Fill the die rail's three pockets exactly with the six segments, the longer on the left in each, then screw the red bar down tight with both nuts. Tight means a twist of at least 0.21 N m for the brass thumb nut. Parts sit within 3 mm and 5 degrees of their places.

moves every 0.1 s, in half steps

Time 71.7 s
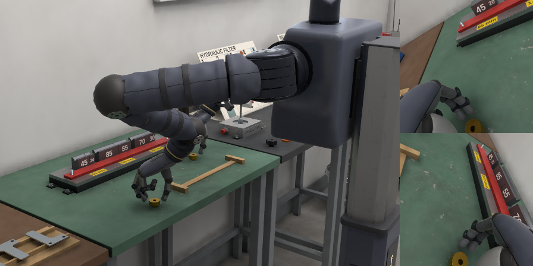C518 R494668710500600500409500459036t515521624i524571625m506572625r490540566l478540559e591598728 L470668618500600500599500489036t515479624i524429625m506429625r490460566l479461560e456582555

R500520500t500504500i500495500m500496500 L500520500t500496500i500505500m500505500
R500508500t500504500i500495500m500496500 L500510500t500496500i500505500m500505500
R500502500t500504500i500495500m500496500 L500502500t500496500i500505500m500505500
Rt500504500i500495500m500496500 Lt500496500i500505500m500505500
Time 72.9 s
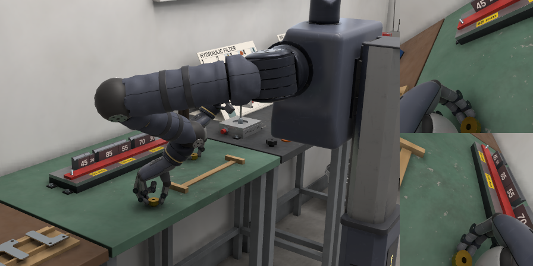C518 R494669710500600500411500454023t515526624i524564626m506565625r490540563l479540557e590598728 L469669618500600500600500492023t515474624i524436625m506435625r490460562l479460555e456584556

R503492503500476500500m500496498r500500497l500500498 L487492504500488500500r500500497l500500498
R504490502500474500500l500500498 L489492505500488500500
R504488502500468500500r500500497l500500498 L486490505499486501500r500500497l500499498
R503486503500464500500t502511498i498493498r500500497l500501498 L482488504499482501500
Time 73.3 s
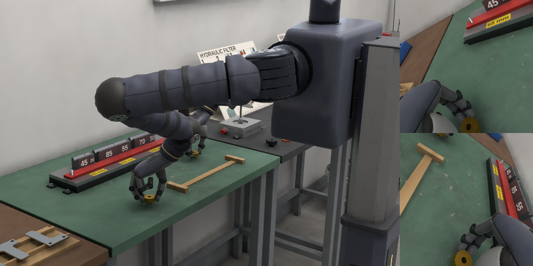C518 R495667710500600500423500436023t515526624i524563626m506565625r490540560l479540555e588599727 L466668619500600500600500502023t515474624i524436625m506436625r491460559l479460553e456584557

R504486504500462500500t502512497m500495498l500501498 L479486506500480500500e498490510
R504488504500462500500t502513497i498492497r500501497l500501498 L477488508500480500500r499499498l500499498
R503488503500462500500l500501498 L479486509500482500500
R506488503500462500500 L479486506500482500500
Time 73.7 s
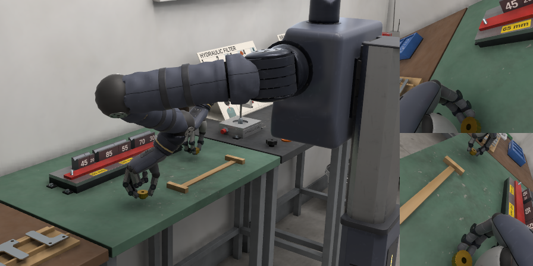C518 R496665711500600500445500417023t515526624i523563626m507564625r490541557l478541552e583599726 L461665621500600500599500517023t515474624i524436625m506436625r490459557l478459551e456582559

R506486503500462500500r499501499l500501499 L479486506500480500500r500498499
R504488504500462500500 L479488506500480500500
R503488503499462499500 L479488506500480500500
R504488504500462497500i499492498r500502499e465488495 L479486506501480501500e502492514
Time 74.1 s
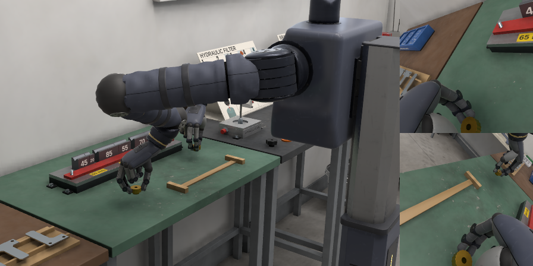C518 R497662712500600500471500404023t515526624i523563625m507564625r490542556l478542551e577598725 L456662622500600500595500532023t515474624i524436625m506436625r490457556l478459551e456582561

R503486503500462500500e465486495 L479486506501480501500e501484518
R503486503500462500500 L479486506500480500500e500486517
R506488503501462499500 L479486506500480500500
R506488503501462499500 L479486506500480500500
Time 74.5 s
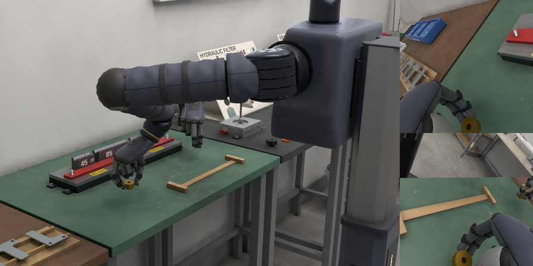C518 R498660713500600500499500400023t515526624i524564626m507564625r490543556l478542551e569596723 L451659624500600500589500546023t515474624i524436625m506436625r490457556l478459551e456580564

R504488504500462500500 L479488506500480500500
R506488503500462500500 L477488508500480500500
R504488502500462500500 L479488506500480500500
R504486504500462500500 L479486506500480500500
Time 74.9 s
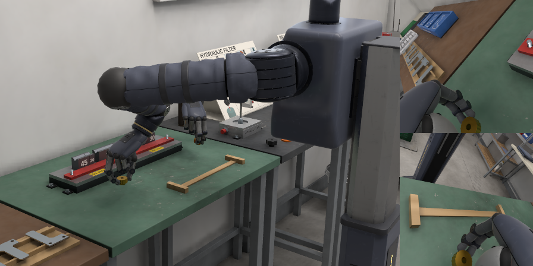C518 R498657714499600500528500404023t515526624i524564626m507564625r490543556l478542551e563594721 L447657625500600500581500559023t515474624i524436625m506436625r490457556l478459551e456580566

R504488504501462499500 L479486506500480500500
R504488502501464499500 L479486506500480500500
R504486502500464500500 L479488506499480501500
R506486503500462500500e478482494 L480488508499482501500
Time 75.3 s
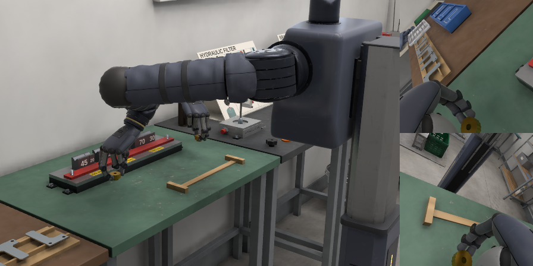C518 R499654714500600500553500415023t515526624i524564626m507564625r490543556l478542551e558592719 L442654627500600500571500570023t515474624i524436625m506436625r490457556l478459551e457580569

R504488504501462499500 L481488507500484500500
R503488503501464499500 L483488505500484500500
R503490500500470500500 L486490502500486500500e501492513
R504492502500476500500t503513497 L490492504500488500500
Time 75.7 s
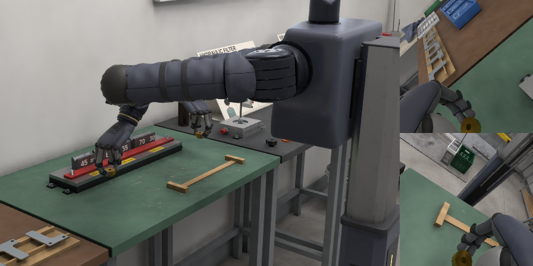C518 R500652715500600500573500431023t515526624i524564626m507564625r490543556l478542551e554589717 L438652628500600500563500578023t515474624i524436625m506436625r490457556l478459551e457579572

R504492502500478500500 L490492504501490501500
R503492503500482500500 L491494503500492500500t499488497
R501496501500490500500
hold
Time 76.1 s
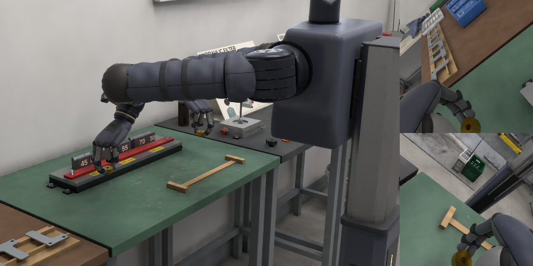C518 R500651715500600500580500440023t517526624i524564626m507564625r490543556l478542551e553589717 L437651628500600500559500581023t514474624i524436625m506435625r490457556l478459551e457579573

L500500500
hold
B502500500
B511500500
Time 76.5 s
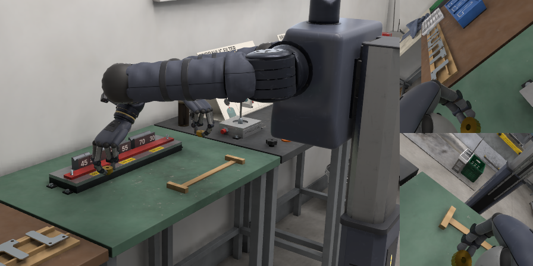C518 R500651716500600500580500440023t517526624i524564626m507564625r490543556l478542551e553589717 L436651629500600500559500581023t514474624i524436625m506435625r490457556l478459551e457579574

B525500500
B538500500
B548500500
Lt502488497 B552500501
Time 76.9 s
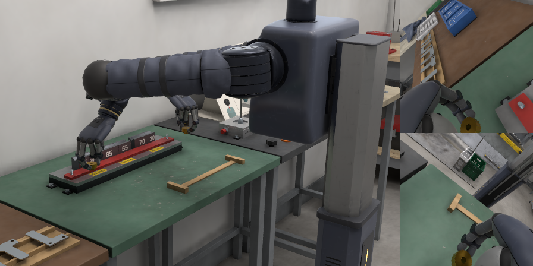C518 R485651725500600500580500439023t517526624i524564626m507564625r490543556l478542551e541589725 L421651638500600500559500581023t514474624i524436625m506435625r490457556l478459551e445579582

Rt500513497i499491497m499496499 B551500501
B544500500
B532500500
B517500500
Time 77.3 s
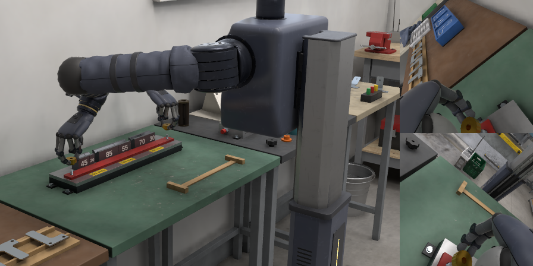C518 R470652735500600500580500440023t515526624i524563625m506564625r490543556l478542551e524589735 L407652648501600499559500581023t515474624i524436625m506436625r490457556l478459551e429579592

hold
hold
hold
hold
